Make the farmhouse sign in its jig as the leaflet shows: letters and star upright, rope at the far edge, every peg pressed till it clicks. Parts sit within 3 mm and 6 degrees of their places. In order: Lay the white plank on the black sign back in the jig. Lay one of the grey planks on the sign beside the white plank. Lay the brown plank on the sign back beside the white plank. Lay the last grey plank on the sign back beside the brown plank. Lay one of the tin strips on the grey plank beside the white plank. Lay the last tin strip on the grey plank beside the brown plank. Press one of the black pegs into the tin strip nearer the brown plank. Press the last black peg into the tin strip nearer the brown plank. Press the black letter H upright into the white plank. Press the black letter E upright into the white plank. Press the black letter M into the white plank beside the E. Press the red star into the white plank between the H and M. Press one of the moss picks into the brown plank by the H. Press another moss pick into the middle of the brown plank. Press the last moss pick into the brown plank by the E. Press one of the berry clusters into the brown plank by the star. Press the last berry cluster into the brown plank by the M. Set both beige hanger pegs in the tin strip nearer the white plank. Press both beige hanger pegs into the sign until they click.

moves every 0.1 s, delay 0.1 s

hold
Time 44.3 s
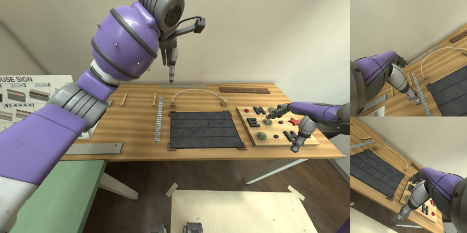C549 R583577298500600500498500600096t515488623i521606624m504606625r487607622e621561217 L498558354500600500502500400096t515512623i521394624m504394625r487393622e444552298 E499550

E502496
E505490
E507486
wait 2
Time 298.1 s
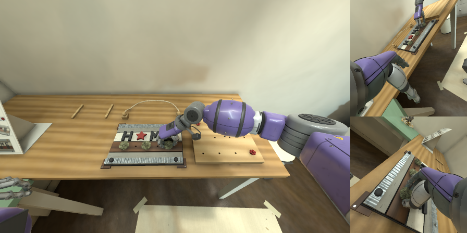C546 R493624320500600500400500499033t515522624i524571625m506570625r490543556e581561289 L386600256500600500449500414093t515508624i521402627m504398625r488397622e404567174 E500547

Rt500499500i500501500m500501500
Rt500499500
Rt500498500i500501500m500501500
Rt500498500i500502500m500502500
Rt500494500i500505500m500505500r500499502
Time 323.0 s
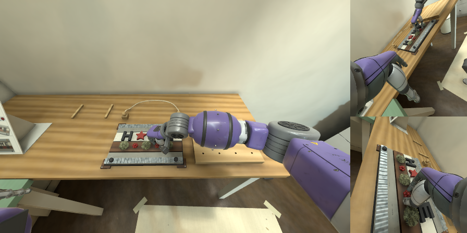C546 R480624319500600500415500553011t514529624i515565625m507545562r490544555e573568289 L386600256500600500449500414066t515508624i515399625m506456574r490460566e404567174 E500547

Rt501504499i501496499
R500501500t500499500i500501500
Rt500499500
Rt500498500i500501500
Rt500498500i500502500
Rt500498500
hold
R500498500t500498500i500503500 L501500502t500496500i499502500
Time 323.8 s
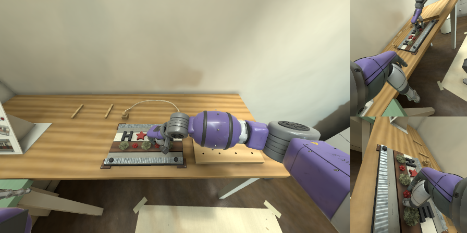C546 R480624319500600500415500553016t514525624i515568625m507545562r490544555e573568289 L386599256500600500449500414066t515508624i515399625m506456574r490460566e404567174 E500547

R500490501t500497500i500505500m500499505r500498504 L505502514500501500500t500490500i500507500
R501480502m500499506r500499505 L510503528500502500500t500487500i500510500
R503473506500501500500t501498500m500500506r500499505 L514504541500504500500t500487500
R507472513500502500500m500500506r500499506e505481507 L516505547500504500500t500487500i500509499
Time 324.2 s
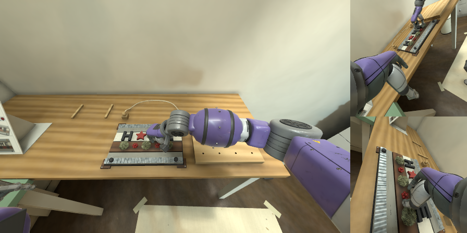C546 R480619319500600500415500553021t514523624i515572625m507544567r490542559e574564290 L389600265500600500447500415049t515497624i515409626m506456574r490460566e398568181 E500547

R514480527500503500500m499500505 L517505550500504500500t500486500i500511500
R521489541500503500500m499499504r500499504 L519505552501504500500t500488500i500511500
R524497547500503500500m500500502 L519505551501504500500i500512500
R525499549500504500500 L519505552501504500500t500498500i500504500
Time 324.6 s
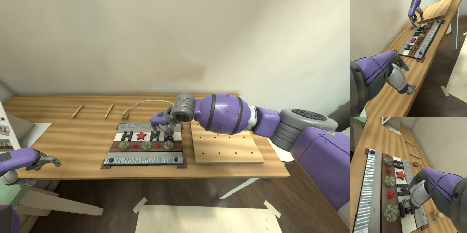C546 R487612332500600500417500556021t515522624i515573625m506543573r490541565e577558292 L397603286500600499442499419027t515481624i515421626m506456574r490460566e386565199 E500547

R526499550500504500500m500500501 L518505553501505500500t500502500i500501500
R524499547500503500500 L517505550501504500500t500502500i500502500e479470550
R519500536500503500500 L513503538501503500500t501494499i501509499m500500499r500499499
R511500523501502500500 L509502524t500498500i500502500m500501500r500499500
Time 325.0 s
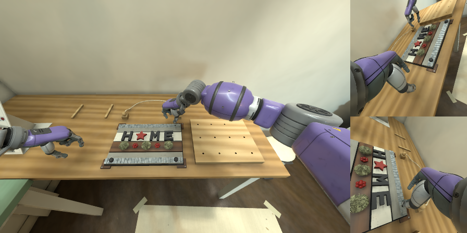C546 R498611353500600500420500560021t515522624i515573625m506543574r490541566e575556293 L404605307500600499437499423025t515481624i515426626m506456574r490460566e377553219 E500547

R509500516 L508502518501501499500t500496500i500504500e493475522
R509499516501501500500 L507502518501502499500t500501500i499498500m500500501e494473523
R509500517500502500500 L505502518t500501500e498487520
R508500518 L504502521501501500500e504515517
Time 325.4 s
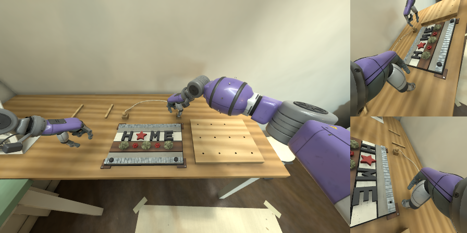C546 R502611360500600500421500562021t515522624i515573625m506543574r490541566e573556294 L407606315500600499435499424019t515478624i515429625m506457574r490459566e375544229 E500547

R509500520500502499500 L508503529501502500500r500501500e513544523
R511500522 L513503536501503500500e521554533
R510500518 L516504543500504500500e526546543
R506501509500501500500 L517505548500504500500
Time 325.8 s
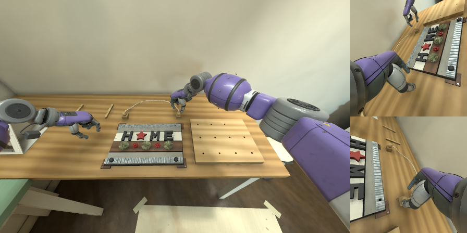C546 R506611369501600500423501564021t515522624i515573625m506543574r490541566e568555296 L412607328501600500432500426021t515479624i515428625m506457575r490460566e384563243 E500547

R501500502 L518504551501504501500
L519504551501504501500
L519504552501504501500
L518505552501504500500
